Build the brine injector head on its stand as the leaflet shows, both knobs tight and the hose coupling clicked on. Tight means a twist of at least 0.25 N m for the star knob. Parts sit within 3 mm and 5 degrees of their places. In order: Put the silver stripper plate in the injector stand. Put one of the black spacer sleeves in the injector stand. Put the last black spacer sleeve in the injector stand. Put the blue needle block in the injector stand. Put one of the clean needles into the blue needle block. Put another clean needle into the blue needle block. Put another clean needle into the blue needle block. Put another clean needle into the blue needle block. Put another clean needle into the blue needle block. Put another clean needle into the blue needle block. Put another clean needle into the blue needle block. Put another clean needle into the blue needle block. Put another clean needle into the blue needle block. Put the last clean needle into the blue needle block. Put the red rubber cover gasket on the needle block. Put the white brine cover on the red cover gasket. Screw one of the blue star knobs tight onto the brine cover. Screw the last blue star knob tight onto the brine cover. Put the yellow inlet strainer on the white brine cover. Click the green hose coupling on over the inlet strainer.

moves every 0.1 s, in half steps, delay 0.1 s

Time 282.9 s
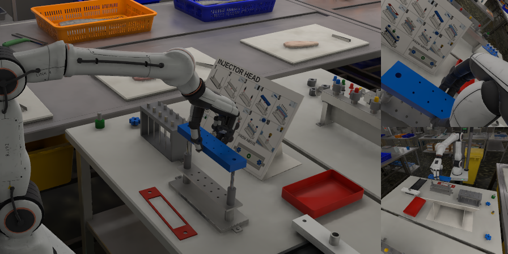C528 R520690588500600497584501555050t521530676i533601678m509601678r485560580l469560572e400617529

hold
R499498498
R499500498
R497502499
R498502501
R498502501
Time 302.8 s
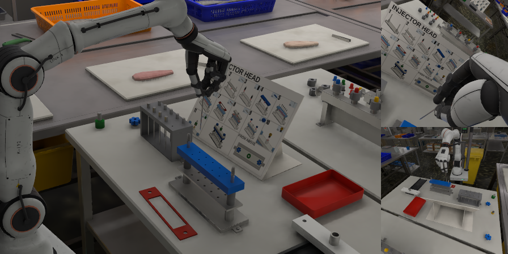C528 R515661612500600499583501555000t521554677i534574678m509577677r485560582l469559574e407618534

R536516420
R534518421
R534518421
R533518423
R532520426
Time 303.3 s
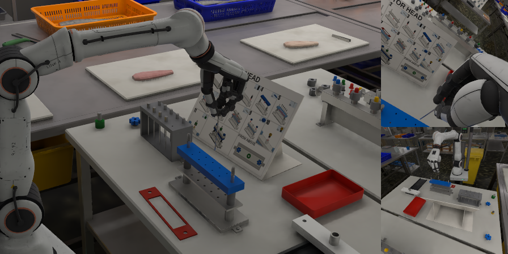C528 R525666590500600499583501555000t521554677i534574678m509577677r485560582l469559574e406618532

R531522430
R525520448
R519518465
R508510482
hold
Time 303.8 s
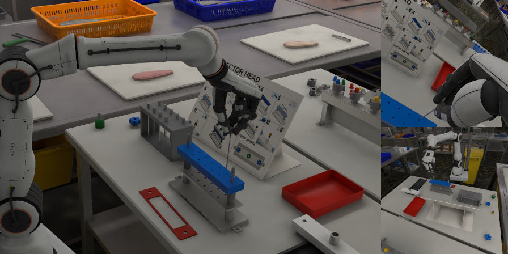C528 R533671576499600499584501555000t521554677i534574678m509577677r485560582l469559574e408618531

hold
R498498501
hold
hold
hold
R498498501
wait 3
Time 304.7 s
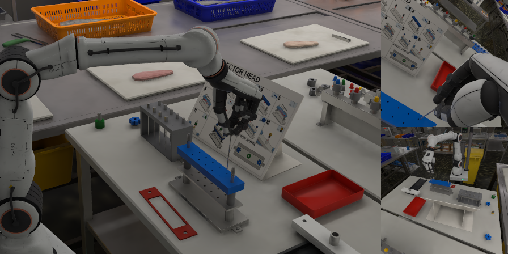C528 R533671576500600499584501555000t521554677i534574678m509577677r485560582l469559574e408618531

R497502499501500497500
R497504497503500497500
R493506494505500496500
R493508492506500493500
R493506492506500493500
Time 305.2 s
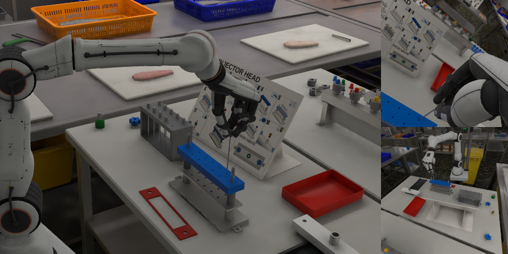C528 R532672575502600501584497555000t521554677i534574678m509577677r485560582l469559574e406618531

R493504494
hold
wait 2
R497500499
R497502499
R500506500
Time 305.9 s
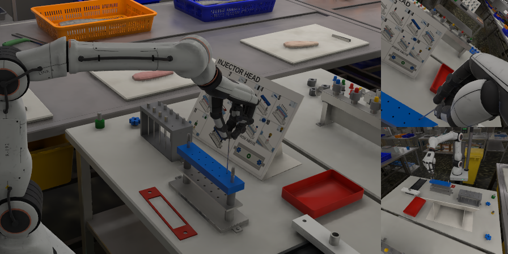C528 R531673574505600504583494555000t521554677i534574678m509577677r485560582l469559574e403617530

R500508500
R500510500
R499508498
R499506498
hold
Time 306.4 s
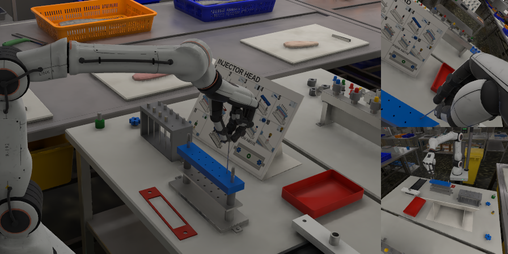C528 R531676574504600504583494555000t521554677i534574678m509577677r485560582l469559574e403617530

hold
R498500501
hold
hold
R499506498
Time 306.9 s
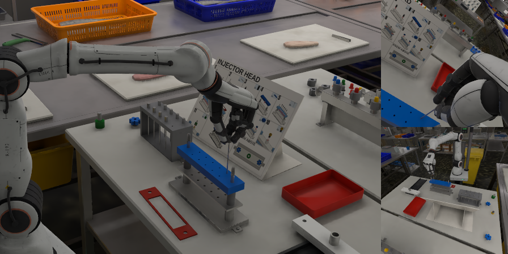C528 R531676574505600504583494555000t521554677i534574678m509577677r485560582l469559574e403617530

R499516498
R497530499
R497540499
R499542498
R499540498
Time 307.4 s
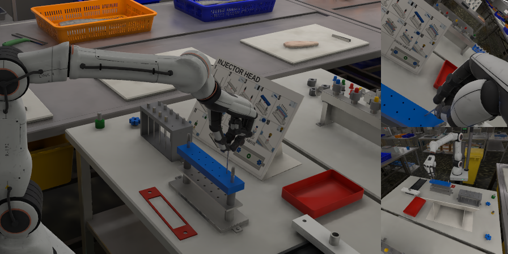C528 R531684574504600503583494555000t521554677i534574678m509577677r485560582l469559574e403617530

R499532498
R499520498
R500508500
hold
hold
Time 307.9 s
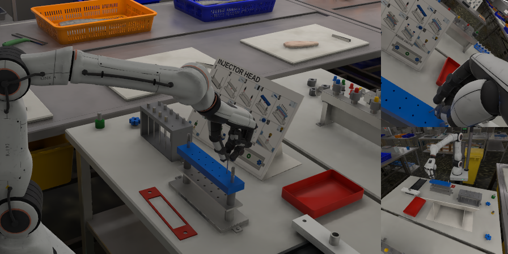C528 R532690574504600504583494555000t521554677i534574678m509577677r485560582l469559574e403617530

hold
R498502501
R498508501
R499516498
R499524498
R497526499
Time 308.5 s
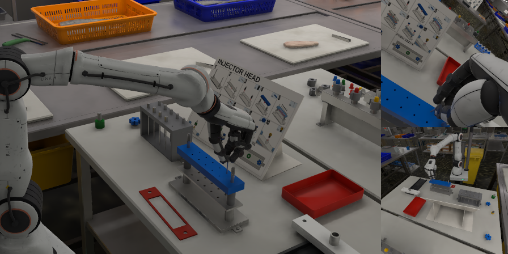C528 R531692574505600503583494555000t521554677i534574678m509577677r485560582l469559574e404617530

R497526499
R500524500
R500524500
R500520500
R500512500
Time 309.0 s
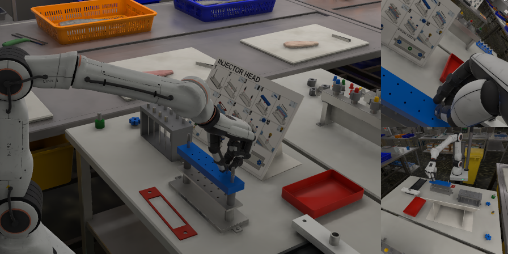C528 R531700574504600504583494555000t521554677i534574678m509577677r485560582l469559574e405618530

hold
R497502499
hold
hold
Rt501503499
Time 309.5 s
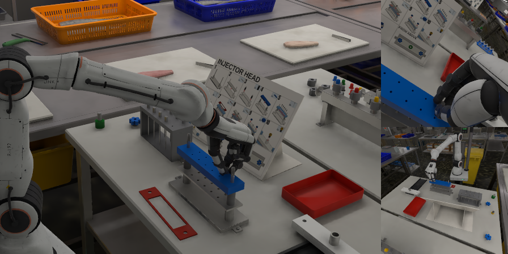C528 R532701574505600504583494555000t521555676i534574678m509577677r485560582l469559574e405618530

Rt500501500i500499500m500499500
Rt500499500i500501500m500501500
Rt500498500i500501500m500502500
Rt500497500i500502500m500502500
Rt500496500i500503500m500503500
Rt500493500i501510501m500506500r500499502l500499502
